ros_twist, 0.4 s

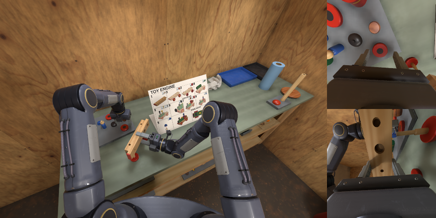R 445 176 124, 24 97 0, -1 1 -100, 56. L 572 309 64, 0 0 -100, 3 -100 0, 70. Base. Camera 55 8 770, 69 6 -72, 9 -100 0

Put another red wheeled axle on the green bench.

right_twist: {linear: {x: 0.003, y: -0.001, z: -0.029}, angular: {x: 0.00, y: 0.01, z: -0.03}}
right_gripper: {position: 0.046}
left_twist: {linear: {x: 0.000, y: 0.000, z: 0.000}, angular: {x: 0.00, y: 0.00, z: 0.00}}
left_gripper: {position: 0.070}
cmd_vel: {linear: {x: 0.000, y: 0.000}, angular: {z: 0.000}}
